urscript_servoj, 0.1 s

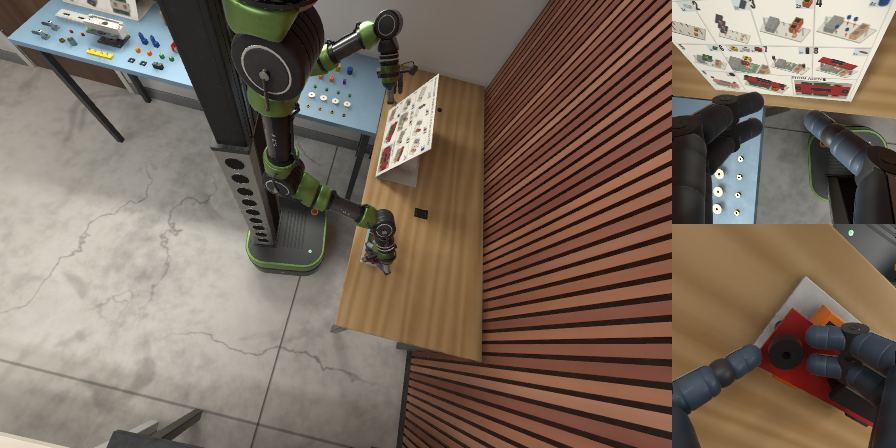R joints 12 -9 87 -32 -56 -121, 408 -336 47, -4 4 -100, -52 85 6, 30, tips 0 -24 129, 12 23 130, -12 23 130. L joints 0 -14 142 31 -109 86, 404 187 352, 43 16 -89, -14 -96 -24, 32, tips 0 25 146, 12 -24 147, -12 -24 147. Torso joints 838. Base. Camera 168 -653 1069, 7 40 -91, 99 7 11
servoj([0.2111, -0.1526, 1.5101, -0.5624, -0.9700, -2.1070]) # right
rq_move(194) # right
set_thumb([0.000, -0.024, 0.129]) # right
set_index([0.012, 0.023, 0.130]) # right
set_middle([-0.012, 0.023, 0.130]) # right
servoj([-0.0083, -0.2510, 2.4850, 0.5457, -1.9013, 1.5050]) # left
rq_move(190) # left
set_thumb([0.000, 0.025, 0.146]) # left
set_index([0.012, -0.024, 0.147]) # left
set_middle([-0.012, -0.024, 0.147]) # left
set_torso([0.838])
set_base([0.000, 0.000, 0.0000])

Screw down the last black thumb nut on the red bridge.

servoj([0.2900, -0.1926, 1.5325, -0.2576, -0.7165, -2.7274]) # right
servoj([-0.0086, -0.2501, 2.4840, 0.5455, -1.9013, 1.5053]) # left
set_index([0.012, -0.025, 0.146]) # left
set_middle([-0.012, -0.025, 0.146]) # left
set_base([0.000, 0.000, 0.0002])
